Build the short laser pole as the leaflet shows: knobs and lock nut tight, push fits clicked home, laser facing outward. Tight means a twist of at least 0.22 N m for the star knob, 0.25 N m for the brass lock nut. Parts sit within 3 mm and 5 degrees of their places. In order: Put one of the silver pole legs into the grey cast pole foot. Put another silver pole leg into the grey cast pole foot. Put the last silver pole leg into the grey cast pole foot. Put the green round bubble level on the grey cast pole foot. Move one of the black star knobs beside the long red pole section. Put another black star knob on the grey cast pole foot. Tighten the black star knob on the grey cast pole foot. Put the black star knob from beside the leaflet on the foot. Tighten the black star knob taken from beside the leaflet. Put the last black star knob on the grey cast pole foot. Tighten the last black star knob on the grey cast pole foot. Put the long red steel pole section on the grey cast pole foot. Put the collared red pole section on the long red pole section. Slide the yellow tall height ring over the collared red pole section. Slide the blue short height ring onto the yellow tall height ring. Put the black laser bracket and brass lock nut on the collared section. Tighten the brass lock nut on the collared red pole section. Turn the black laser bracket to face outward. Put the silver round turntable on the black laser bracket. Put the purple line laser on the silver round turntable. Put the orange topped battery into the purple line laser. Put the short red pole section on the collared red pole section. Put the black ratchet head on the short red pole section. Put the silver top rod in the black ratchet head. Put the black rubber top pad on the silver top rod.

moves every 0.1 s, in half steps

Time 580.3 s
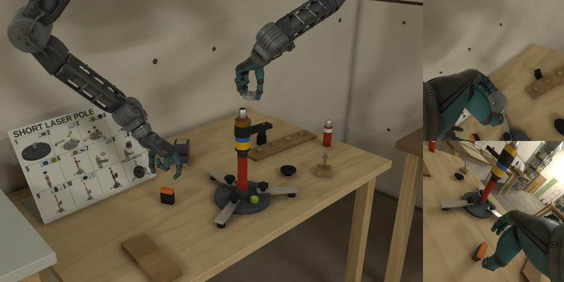C526 R458673567500600500592500461066t515506624i524588625m506587625r490541566e381556551 L529620600500600501560501420049t515487624i524422625m506423625r490458556e604539631

L535474408500506500500
L535482412500506500500
L529488430
L520492452499504498500
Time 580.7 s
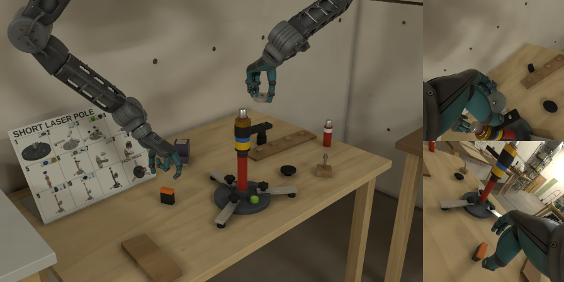C526 R458673567500600500592500461066t515506624i524588625m506587625r490541566e380556551 L536617583500600501557501418049t515487624i524422625m506423625r490458556e605539620

L511496476
hold
hold
hold
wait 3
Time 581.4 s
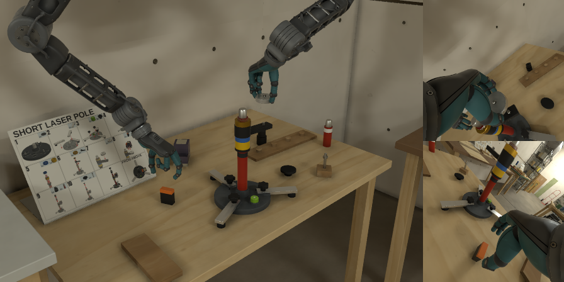C526 R458673567500600500592500461066t515506624i524588625m506587625r490541566e380556551 L536616581500600500557500418049t515487624i524422625m506423625r490458556e605539618

L498512501
L499524503
R500500500 L498536504e494508494
L499544503e492512491
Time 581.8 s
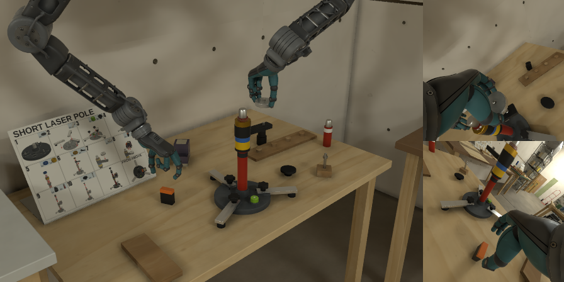C526 R458673567500600500592500461066t515506624i524588625m506587625r490541566e381556551 L536621581500600500557500418049t515487624i524422625m506423625r490458556e604540618

L498550501
L498548501
L498538501
L501526502
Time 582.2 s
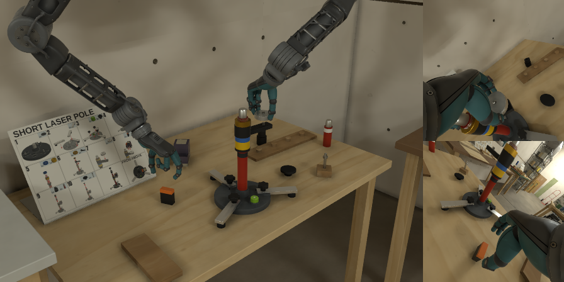C526 R458673567500600500592500461066t515506624i524588625m506587625r490541566e381556551 L536631582500600500557500418049t515487624i524422625m506423625r490458556e601544616

L501512502
hold
hold
L500500500
L502504499
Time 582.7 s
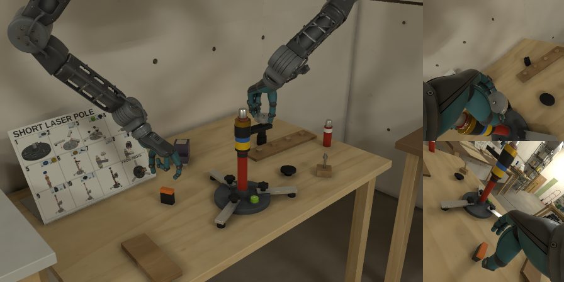C526 R459673567500600500592500461066t515506624i524588625m506587625r490541566e381556551 L536633582500600500557500418049t515487624i524422625m506423625r490458556e601544616

L501508497
L499508498
L499506498
L500506500
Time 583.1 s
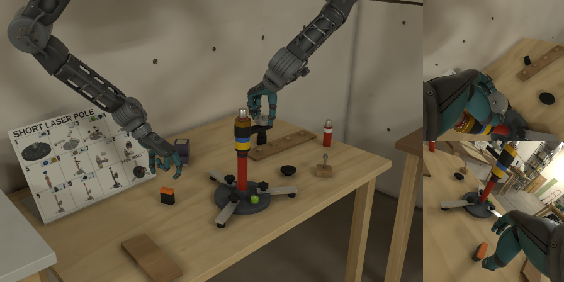C526 R458673567500600500592500461066t515506624i524588625m506587625r490541566e381556551 L536635581500600500557500418049t515487624i524422625m506423625r490458556e600545616

L500506500
L500508500
L500508500
L500510500
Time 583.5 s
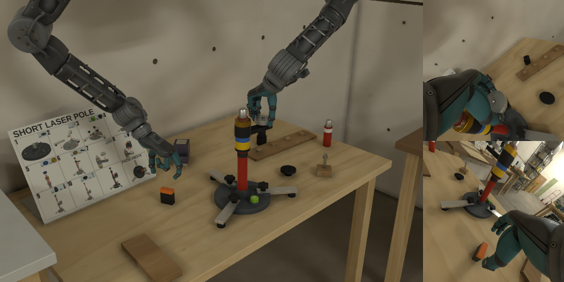C526 R458673567500600500592500461066t515506624i524588625m506587625r490541566e381556551 L536636581500600500557500418047t515485624i524423625m506424625r490458556e600546615

L501510502
hold
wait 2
L500500500
L500498500
